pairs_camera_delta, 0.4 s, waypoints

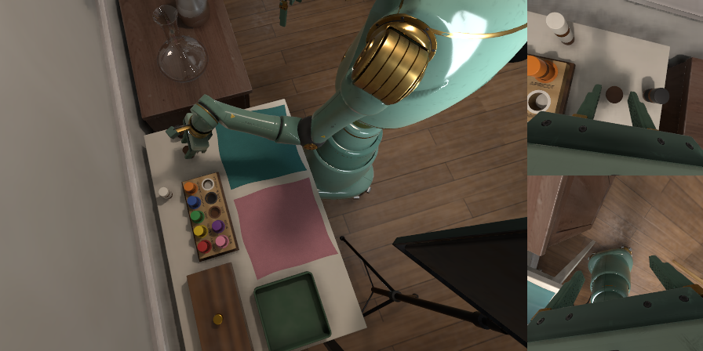R 95 -568 976, 0 28 96, 48 -84 25, 110. L -247 -88 918, -49 38 79, -27 -92 28, 46. Base. Camera 1738, 0 -28 -96

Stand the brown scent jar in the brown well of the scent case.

R: position x=+0 y=+0 z=+0 | L: position x=+0 y=+6 z=+15 rotation rx=+0.2 ry=-0.2 rz=+0.2 | base forward=+0 left=+0 turn_left=+0.0
